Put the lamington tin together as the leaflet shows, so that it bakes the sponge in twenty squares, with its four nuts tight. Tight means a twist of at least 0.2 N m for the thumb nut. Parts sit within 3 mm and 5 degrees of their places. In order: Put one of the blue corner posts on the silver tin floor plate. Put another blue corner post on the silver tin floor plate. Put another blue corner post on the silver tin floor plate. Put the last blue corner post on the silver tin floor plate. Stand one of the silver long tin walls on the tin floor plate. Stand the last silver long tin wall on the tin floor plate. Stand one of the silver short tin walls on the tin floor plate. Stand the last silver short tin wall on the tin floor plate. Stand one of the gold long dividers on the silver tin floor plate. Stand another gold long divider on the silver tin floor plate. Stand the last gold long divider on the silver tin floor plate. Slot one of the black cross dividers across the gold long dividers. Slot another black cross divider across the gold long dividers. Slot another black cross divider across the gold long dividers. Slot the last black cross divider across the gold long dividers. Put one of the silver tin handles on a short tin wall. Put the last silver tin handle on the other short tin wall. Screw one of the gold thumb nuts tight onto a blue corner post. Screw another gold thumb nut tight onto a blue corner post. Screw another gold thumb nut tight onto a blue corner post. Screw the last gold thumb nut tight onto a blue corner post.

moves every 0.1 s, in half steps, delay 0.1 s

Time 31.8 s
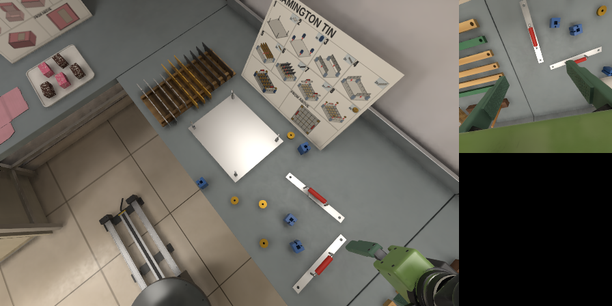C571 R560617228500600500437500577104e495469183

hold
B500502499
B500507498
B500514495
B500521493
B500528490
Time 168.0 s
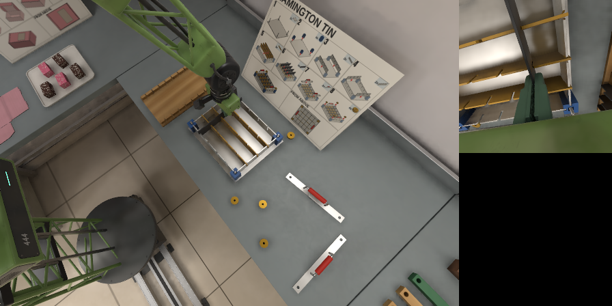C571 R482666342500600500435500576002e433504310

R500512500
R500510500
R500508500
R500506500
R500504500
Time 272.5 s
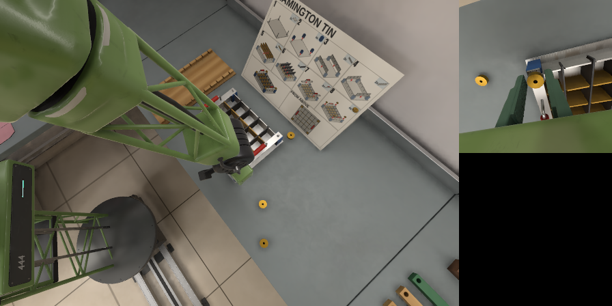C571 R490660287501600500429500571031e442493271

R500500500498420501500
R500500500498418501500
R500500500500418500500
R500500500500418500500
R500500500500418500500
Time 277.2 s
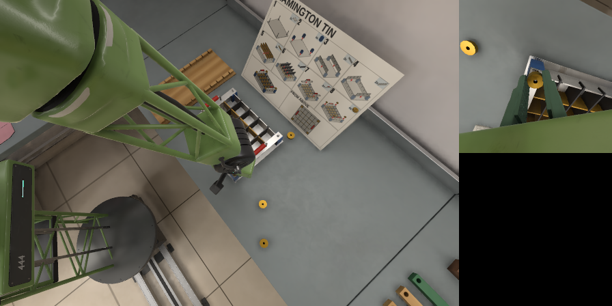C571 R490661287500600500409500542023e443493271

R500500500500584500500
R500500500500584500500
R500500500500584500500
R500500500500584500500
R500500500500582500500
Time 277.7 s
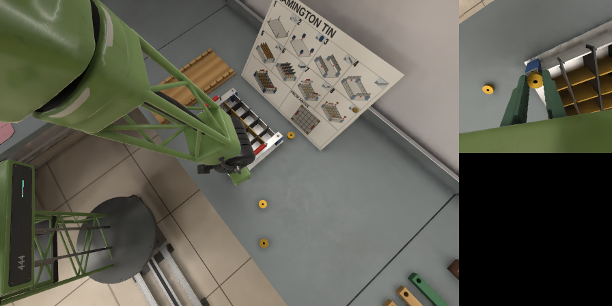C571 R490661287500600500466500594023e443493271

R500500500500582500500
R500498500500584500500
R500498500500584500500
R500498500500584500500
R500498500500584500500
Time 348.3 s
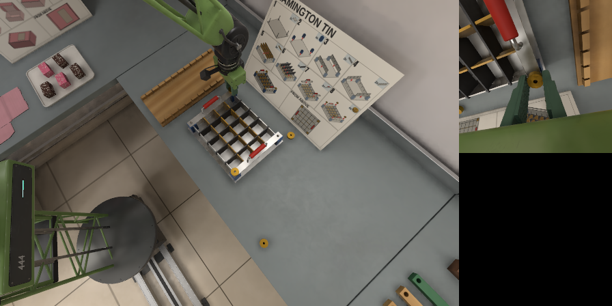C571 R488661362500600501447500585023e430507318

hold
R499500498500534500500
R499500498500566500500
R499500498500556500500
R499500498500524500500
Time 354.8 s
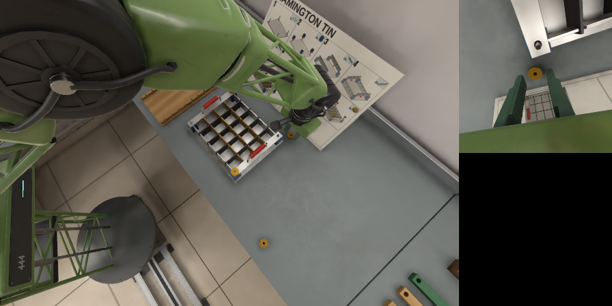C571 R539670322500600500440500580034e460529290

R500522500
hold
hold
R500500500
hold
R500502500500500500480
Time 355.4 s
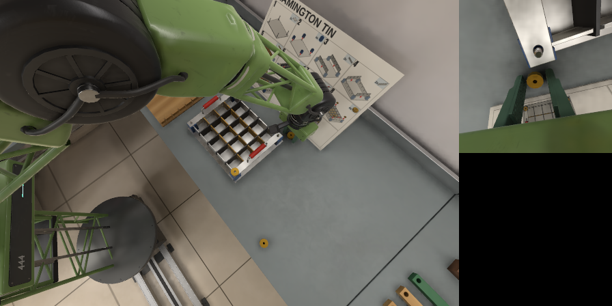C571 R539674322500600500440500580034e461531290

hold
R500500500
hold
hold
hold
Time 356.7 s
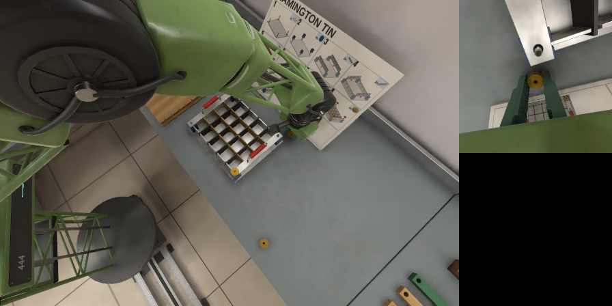C571 R539672322500600500440500580023e460530290

R500484500500480500500
R500482500500470500500
R500484500500464500500
R500484500500462500500
R500486500500462500500
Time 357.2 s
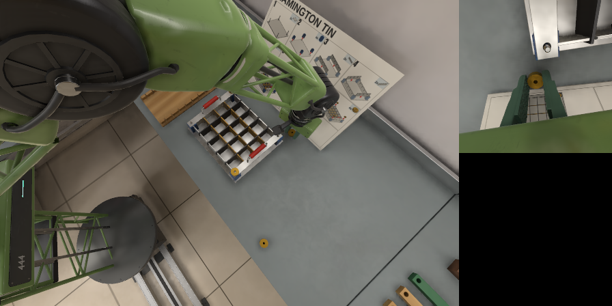C571 R539668322500600500425500566023e459527289

R500484500500462500500
R500484500500462500500
R500484500500462500500
R500484500500462500500
R500484500500462500500
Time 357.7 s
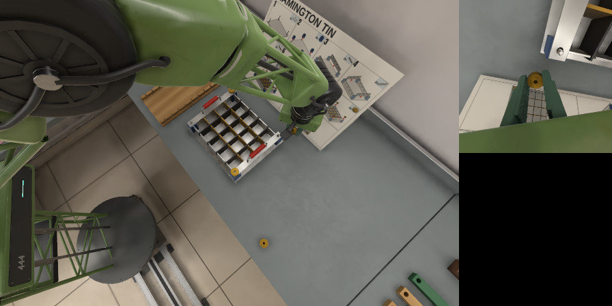C571 R539664322500600500405500533023e458524289

R500484500500462500500
R500484500500462500500
R500486500500462500500
R500486500500462500500
R500486500500462500500
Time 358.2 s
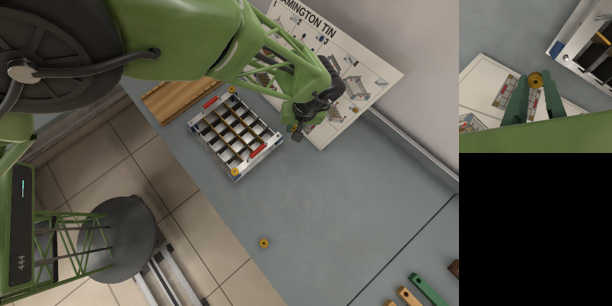C571 R538659322500600500400500497023e457522288

R500484500500462500500
R499484498500462500500
R499484498500462500500
R497484499500464500500
R494484499500464500500
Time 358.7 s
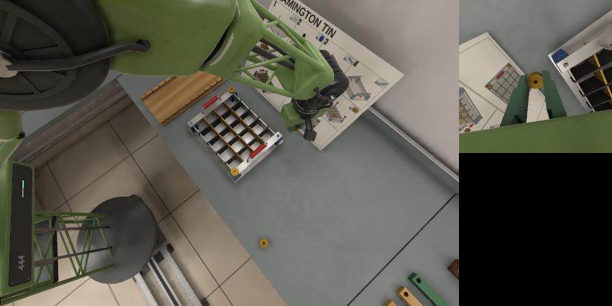C571 R538656322500600500406500466023e456519288

R492488498500462500500
R491490496500462500500
R488494496500462500500
R485496495500462500500
R485498495500462500500
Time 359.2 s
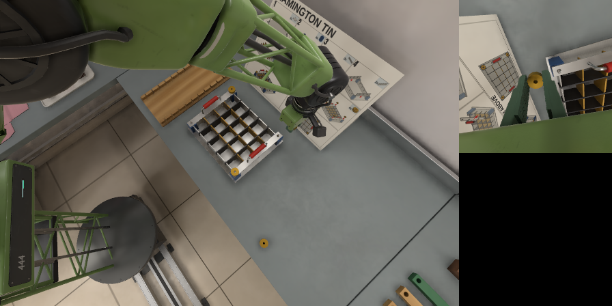C571 R536653321500600500424500436023e454516287

R485498495500462500500
R487498494500462500500
R485500495500462500500
R485502495498462501500
R485500495498462501500
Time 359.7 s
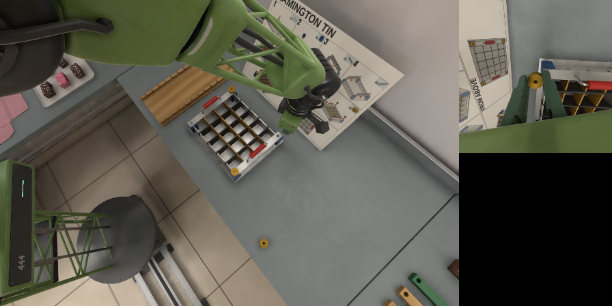C571 R532653320500600500454500411023e452512286

R485500495501462502500
R485500495501462502500
R487502494500462500500
R485502495500462500500
R485504495500464500500
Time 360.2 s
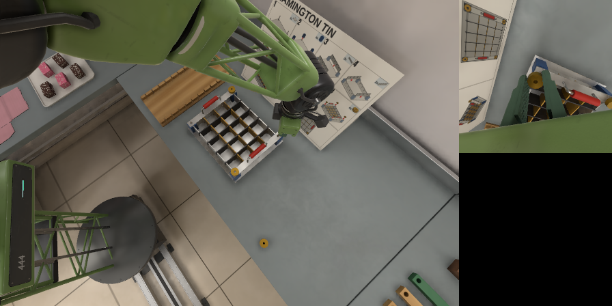C571 R528653318500600500488500401023e450510286

R488508496500466500500
R493512497500476500500
R497514499500486500500
R497512499
R498510501
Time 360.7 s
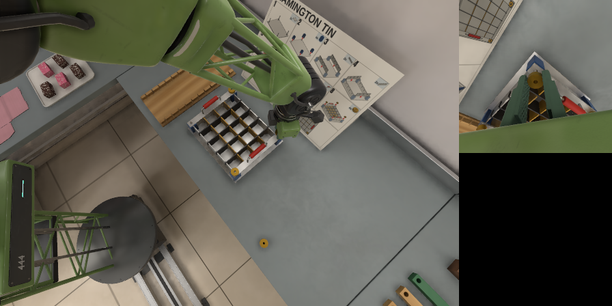C571 R526655317499600500510500401023e451511286

R500506500
R500506500
hold
hold
hold
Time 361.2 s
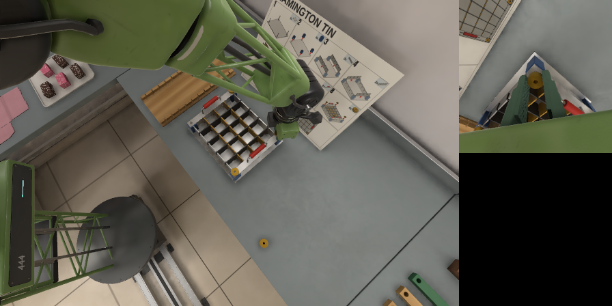C571 R526657317499600500511500401023e451511286

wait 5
R503502501
R504502500
R503504501
R500504500
R500504500
R500504500
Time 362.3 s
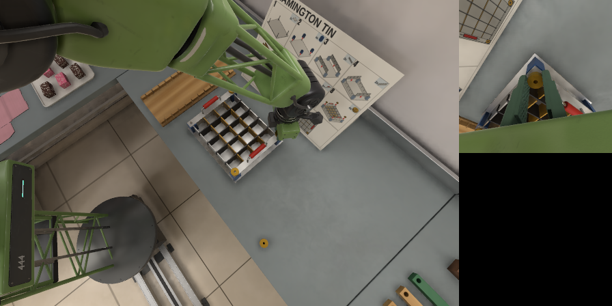C571 R526658317499600500511500401023e452512287

R500504500
R500506500
R500506500
R500504500
R500504500
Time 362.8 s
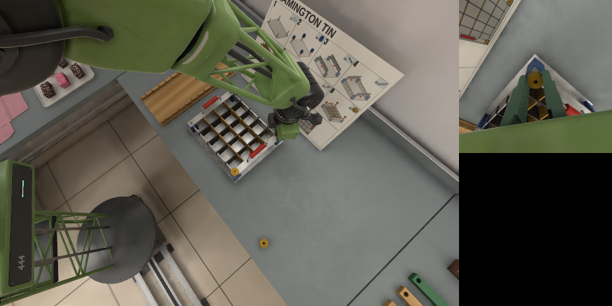C571 R526659317499600500511500401023e452513287

R500504500
hold
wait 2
R500504500500524500500
R500504500500552500500
R500504500500570500500
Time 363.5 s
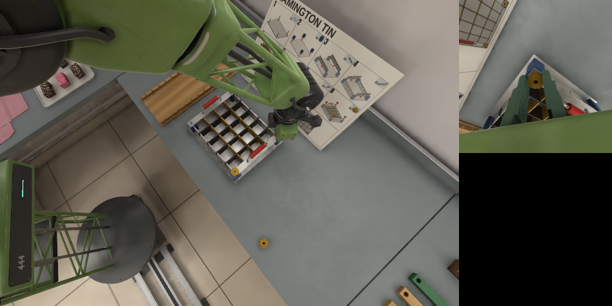C571 R526660317499600500493500400023e452513287

R500504500500580500500
R499504498500584500500
R499504498500586500500
R499504498500586500500
R499504498500586500500
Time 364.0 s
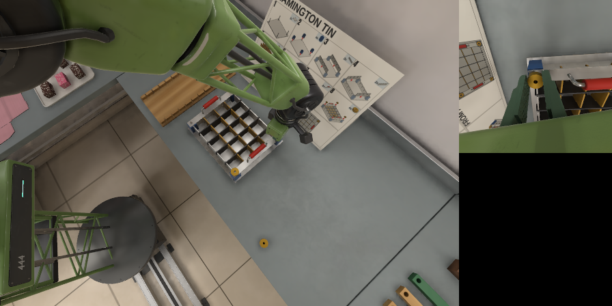C571 R526660317500600500432500427023e452513287

R499504498500584500500
R499504498500584500500
R499504498500584500500
R499504498500582500500
R499504498500582500500
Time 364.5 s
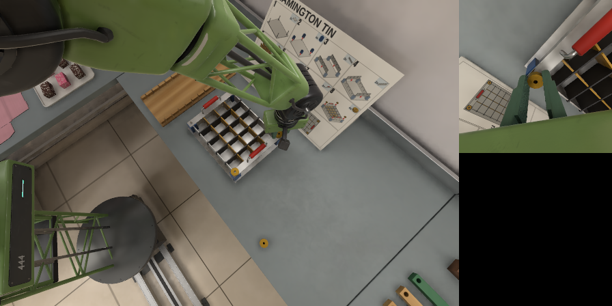C571 R526660317500600501400500502023e452513286

R499504498500582500500
R499504498500582500500
R499504498500582500500
R499504498500582500500
R499502498500582500500
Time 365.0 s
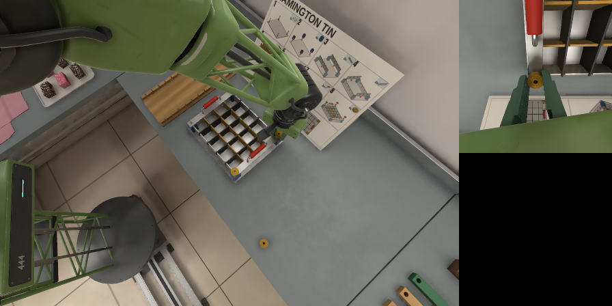C571 R526660317500600501429500570023e452513286

R500502500500582500500
R500502500500582500500
R500502500500584500500
R500502500500584500500
R500502500500584500500
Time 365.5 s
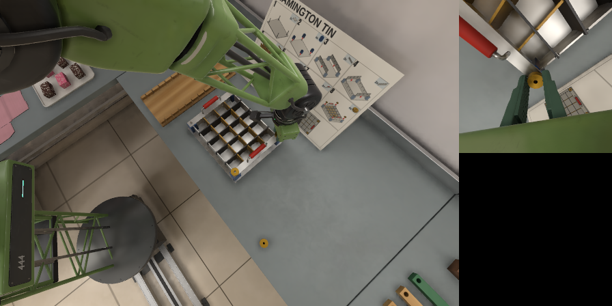C571 R526660318501600500489500599023e452513287

R500502500500584500500
R500502500500584500500
R500502500500584500500
R500502500500584500500
R500502500500584500500
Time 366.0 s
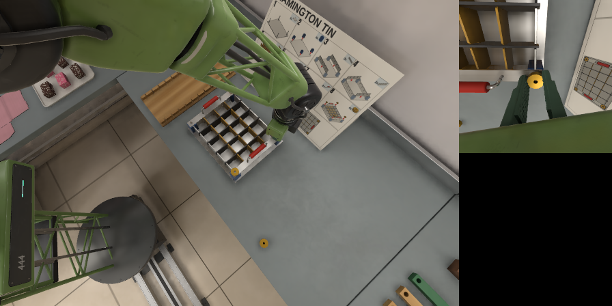C571 R526660318501600500562500578023e452513287

R500502500500584500500
R500502500500582500500
R500502500501582502500
R500502500501584502500
R500502500500584500500
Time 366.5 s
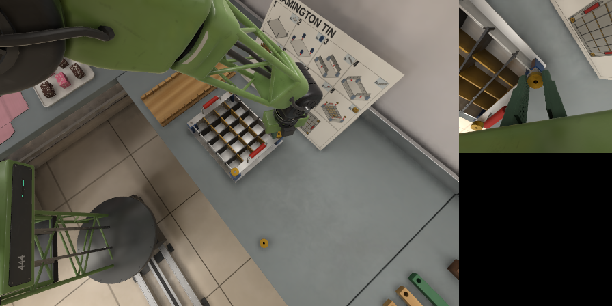C571 R526660318500600500600500504023e452513287

R500502500500584500500
R500502500500584500500
R499502498500584500500
R499502498500576500500
R499502498500566500500
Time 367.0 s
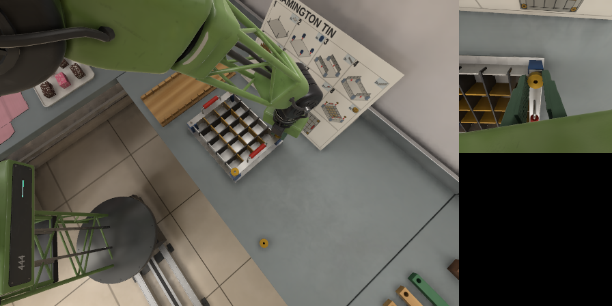C571 R526660318500600500576500435023e452513287

R500502500500542500500
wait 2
R499500498500500500500
R499498498
R500496500
hold
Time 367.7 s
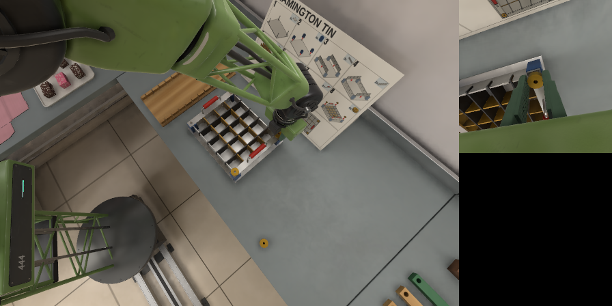C571 R526660317500600500562500421023e452513287

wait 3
R500496500500500500514
R500496500500500500508
hold
hold
R499504498500492500500
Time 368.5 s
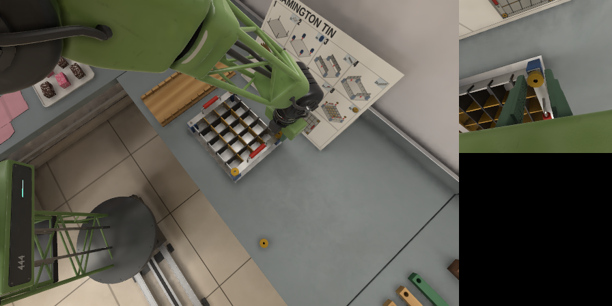C571 R526659317500600500562500421031e452513287

R496504498500476500500
R497504499500456500500
R500502500500436500500
R500500500500422500500
R500500500500418500500
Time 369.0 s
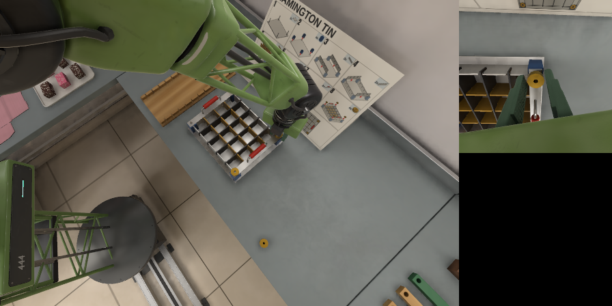C571 R526660317500600500590500457031e452513287

R500500500500418500500
R500500500500420500500
R500500500500420500500
R500500500500418500500
R500502500500418500500
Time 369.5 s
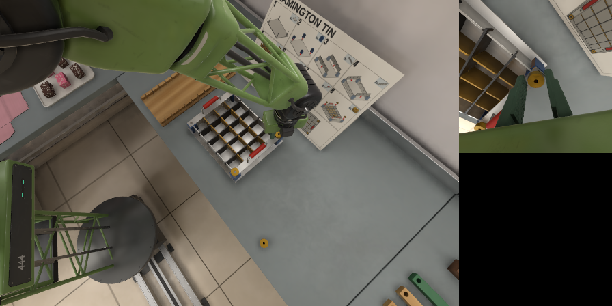C571 R526660317500600500595500531031e452513287

R500500500500418500500
R500500500500418500500
R500500500500418500500
R500500500500420500500
R500500500500420500500
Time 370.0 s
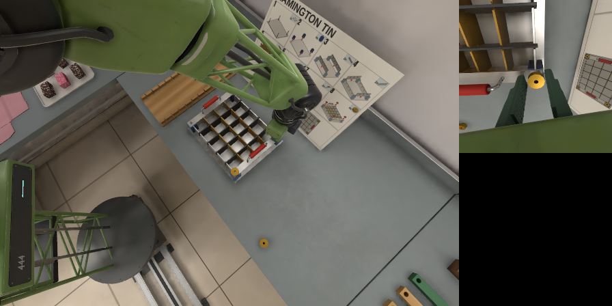C571 R526660317500600500554500584031e452513287

R500500500500418500500
R500500500500418500500
R500500500500418500500
R500500500500418500500
R500500500500418500500
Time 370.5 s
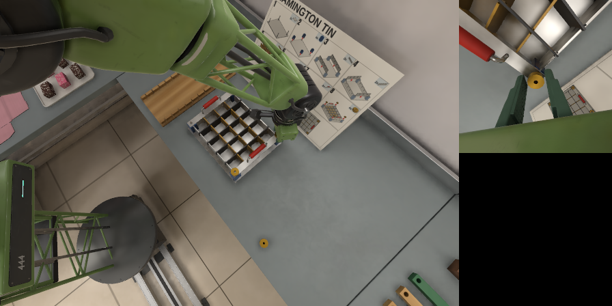C571 R526660317500600500481500598031e452513287

R500500500500420500500
R500500500499420498500
R500500500499418498500
R500500500500418500500
R502500499500418500500
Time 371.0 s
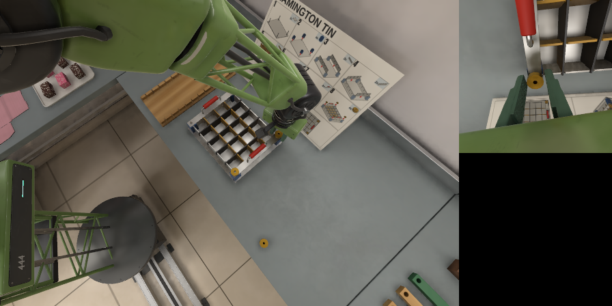C571 R526660318500600500415500552031e452513287

R500500500500418500500
R498500501500418500500
R500500500500420500500
R500500500500420500500
R500500500500418500500
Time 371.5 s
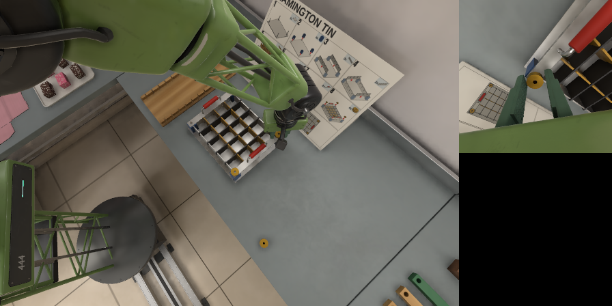C571 R526660317500600501402500480031e452513287

R500500500500418500500
R500500500500418500500
R500500500500418500500
R500500500500418500500
R500500500499420498500
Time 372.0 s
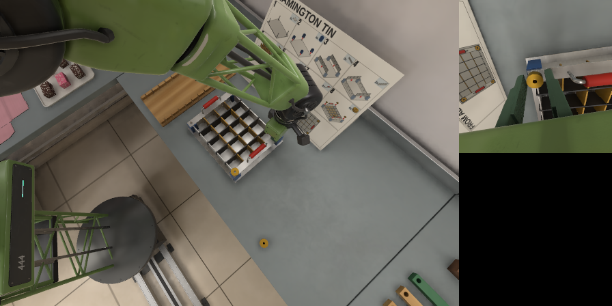C571 R526660317499600501437500422031e452513287

R500500500499426498500
R500500500500434500500
R500500500500456500500
R500500500500482500500
R500500500500496500500
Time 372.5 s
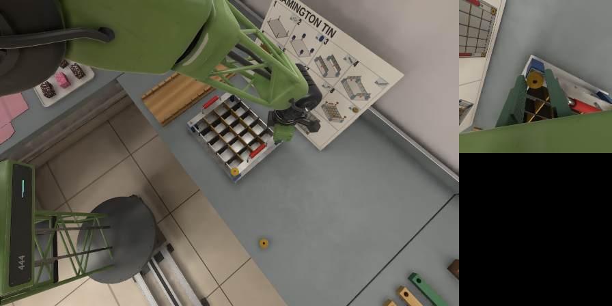C571 R526660317500600500488500401031e452513287

hold
R500500500
hold
R500500500500500500483
hold
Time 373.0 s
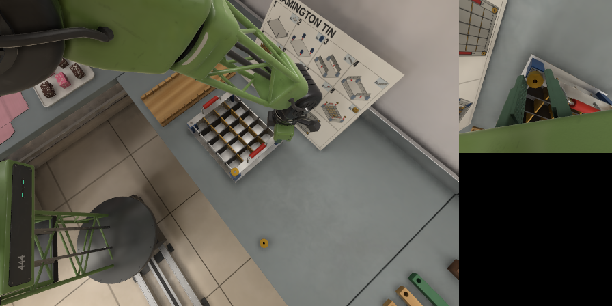C571 R526660317500600500488500401027e452513287

hold
hold
hold
hold
R500500500500526500500
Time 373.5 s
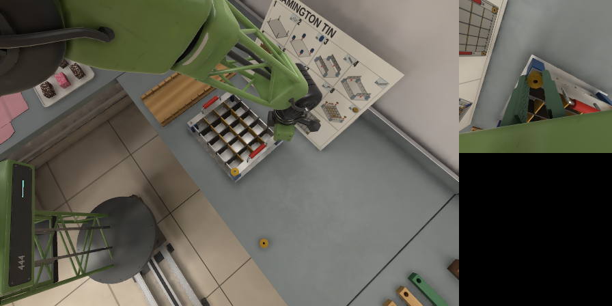C571 R526660317500600500488500401023e452513287

R500500500500552500500
R500500500500570500500
R500500500500578500500
R500500500500582500500
R500500500500584500500
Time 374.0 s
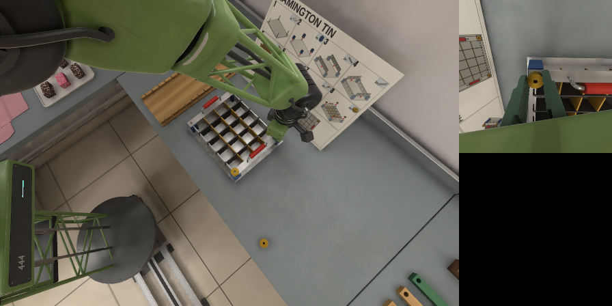C571 R526660318500600500432500426023e452513287

R500500500500584500500
R500500500500584500500
R499500498500584500500
R499500498500582500500
R499500498500582500500
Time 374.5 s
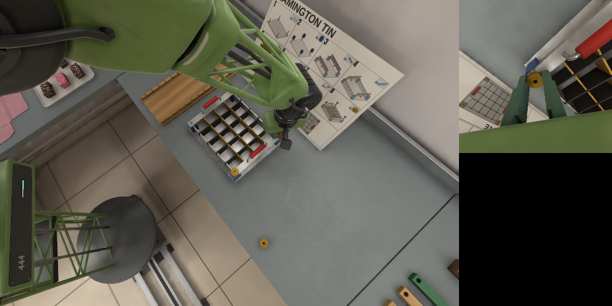C571 R526660318500600500401500488023e452513287

R499500498500584500500
R499500498500584500500
R499500498500584500500
R497498499500584500500
R497498499500584500500
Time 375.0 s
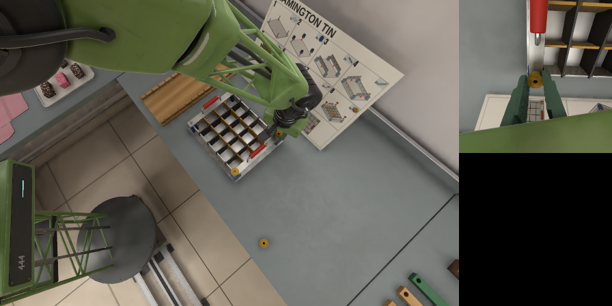C571 R526660318500600500420500561023e452513287

R497498499500582500500
R499498498500582500500
R499498498500584500500
R497498499500584500500
R497498499500584500500
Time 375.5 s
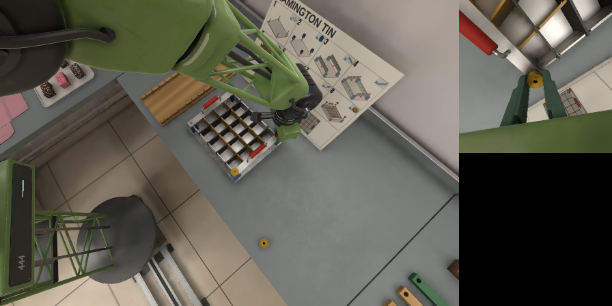C571 R526660318500600500486500599023e452513287

R497498499500584500500
R497498499500584500500
R497498499500582500500
R497498499500582500500
R497498499500584500500
